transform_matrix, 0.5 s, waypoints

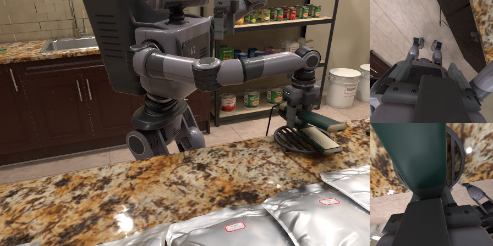R 586 -153 52, 0 0 -100, -71 -71 0, 41. L 278 -30 293, 0 0 -100, 0 -100 0, 94. Camera 711 -1080 506, -45 77 -45, 87 49 -4
right matrix: 0.708 -0.706 0.000 0.586 -0.706 -0.708 0.001 -0.153 0.000 -0.001 -1.000 0.052; gripper: 0.041
left matrix: 1.000 0.001 0.000 0.278 0.001 -1.000 0.000 -0.030 0.000 0.000 -1.000 0.293; gripper: 0.094

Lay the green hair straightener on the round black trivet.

right matrix: 0.708 -0.706 0.005 0.586 -0.706 -0.708 -0.003 -0.153 0.005 -0.002 -1.000 0.051; gripper: 0.033
left matrix: 1.000 0.001 0.000 0.278 0.001 -1.000 -0.001 -0.030 0.000 0.001 -1.000 0.293
